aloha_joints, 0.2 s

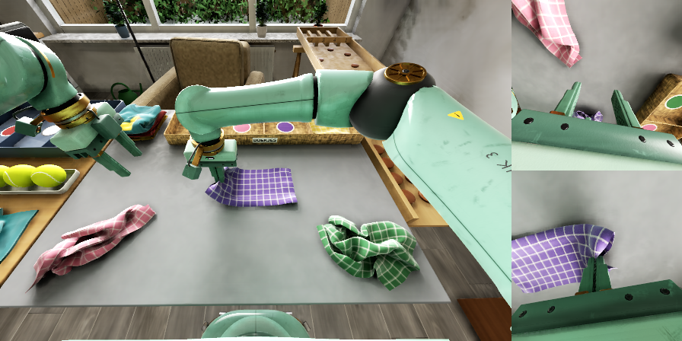R joints 112 -7 -102 77 126 -95 111, 494 100 824, 1 0 -100, 0 100 0, 2. L joints 91 66 -63 113 138 -120 -2, 485 301 901, 0 -18 -98, 100 0 0, 54. Torso joints 181. Base. Head 0 52. Camera 216 0 1206, 62 0 -78, 0 -100 0
[1.597, 1.154, -1.097, 1.972, 2.410, -2.094, -0.039, 0.49, 1.951, -0.116, -1.774, 1.347, 2.204, -1.660, 1.937, 0.02, 0.181, 0.000, 0.000, 0.000, -0.002, 0.901]

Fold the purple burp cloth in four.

[1.597, 1.154, -1.097, 1.972, 2.409, -2.094, -0.038, 0.49, 1.991, -0.018, -1.737, 1.448, 2.232, -1.655, 1.935, 0.00, 0.182, 0.000, 0.000, 0.000, -0.003, 0.900]
